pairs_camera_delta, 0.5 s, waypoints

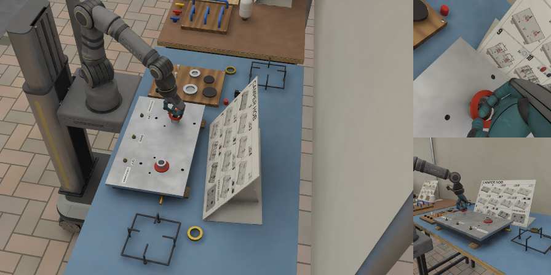R -131 -87 1596, -41 51 76, 85 52 11, 0, tips 15 29 90, 16 45 91, 5 37 54. Base. Camera 1229, 3 -65 -76

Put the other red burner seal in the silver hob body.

position x=-1 y=+3 z=+4 rotation rx=+0.0 ry=-0.3 rz=-0.1 grip=+1 thumb thumb_x=+0 thumb_y=+4 thumb_z=-1 index index_x=+0 index_y=-3 index_z=-2
